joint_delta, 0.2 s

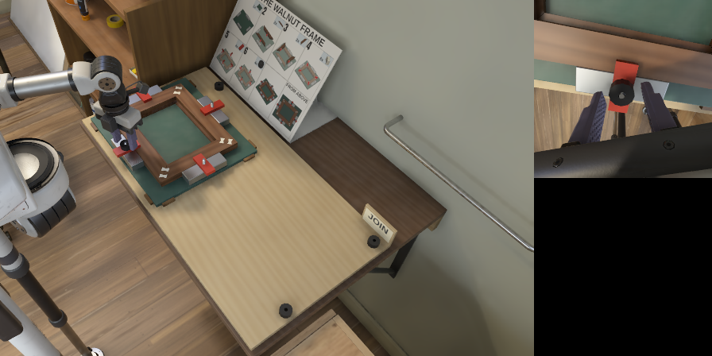R joints -111 89 84 134 87 95 130, 487 237 84, 0 0 -100, 44 -90 0, 43. Torso joints 685. Base. Camera 260 -658 1028, 39 49 -78, 82 -58 5

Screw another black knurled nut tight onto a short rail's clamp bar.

R524517474519467505397500 B500500500
